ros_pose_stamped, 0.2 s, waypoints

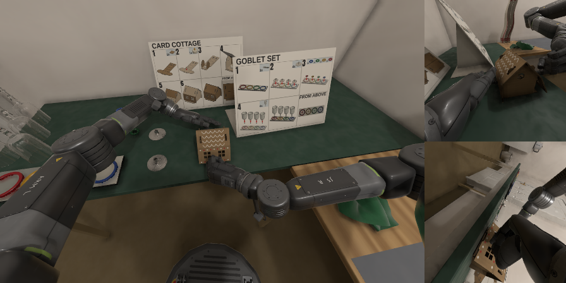R 444 6 35, 92 17 -34, -20 98 -5, 0, tips 22 44 80, 17 48 125, 6 43 74, -10 40 66, -23 39 60. L 578 91 9, -49 -34 -80, -31 93 -21, 10, tips 54 -101 79, 28 -100 126, 4 -152 105, -18 -144 98, -40 -122 87. Base. Head 3 40. Camera 164 5 473, 64 4 -77, 5 -100 -1
right_pose: {position: {x: 0.4439, y: 0.0058, z: 0.0353}, orientation: {x: -0.096, y: 0.814, z: 0.037, w: 0.572}}
right_gripper: {position: 0.0000}
right_thumb: {thumb_x: 0.0216, thumb_y: 0.0444, thumb_z: 0.0804}
right_index: {index_x: 0.0174, index_y: 0.0483, index_z: 0.1247}
right_middle: {middle_x: 0.0061, middle_y: 0.0435, middle_z: 0.0742}
right_ring: {ring_x: -0.0099, ring_y: 0.0400, ring_z: 0.0658}
right_little: {little_x: -0.0225, little_y: 0.0386, little_z: 0.0596}
left_pose: {position: {x: 0.5779, y: 0.0911, z: 0.0094}, orientation: {x: 0.119, y: -0.941, z: 0.148, w: 0.281}}
left_gripper: {position: 0.0100}
left_thumb: {thumb_x: 0.0539, thumb_y: -0.1009, thumb_z: 0.0794}
left_index: {index_x: 0.0285, index_y: -0.1004, index_z: 0.1257}
left_middle: {middle_x: 0.0037, middle_y: -0.1515, middle_z: 0.1047}
left_ring: {ring_x: -0.0178, ring_y: -0.1444, ring_z: 0.0978}
left_little: {little_x: -0.0395, little_y: -0.1221, little_z: 0.0866}
base: {forward: 0.0000, left: 0.0000, turn_left: 0.000}
head: {pan: 0.053, tilt: 0.699}

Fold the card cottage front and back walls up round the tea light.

right_pose: {position: {x: 0.4447, y: 0.0078, z: 0.0390}, orientation: {x: -0.096, y: 0.819, z: 0.038, w: 0.564}}
right_thumb: {thumb_x: 0.0223, thumb_y: 0.0444, thumb_z: 0.0808}
right_index: {index_x: 0.0170, index_y: 0.0483, index_z: 0.1248}
right_middle: {middle_x: 0.0061, middle_y: 0.0434, middle_z: 0.0748}
right_ring: {ring_x: -0.0095, ring_y: 0.0399, ring_z: 0.0656}
right_little: {little_x: -0.0223, little_y: 0.0383, little_z: 0.0595}
left_pose: {position: {x: 0.5845, y: 0.0935, z: 0.0268}, orientation: {x: 0.108, y: -0.947, z: 0.147, w: 0.266}}
left_gripper: {position: 0.0103}
left_thumb: {thumb_x: 0.0538, thumb_y: -0.1009, thumb_z: 0.0794}
left_index: {index_x: 0.0287, index_y: -0.1008, index_z: 0.1257}
left_middle: {middle_x: 0.0037, middle_y: -0.1537, middle_z: 0.1014}
left_ring: {ring_x: -0.0180, ring_y: -0.1444, ring_z: 0.0976}
left_little: {little_x: -0.0394, little_y: -0.1229, little_z: 0.0851}
base: {forward: -0.0001, left: 0.0001, turn_left: 0.000}
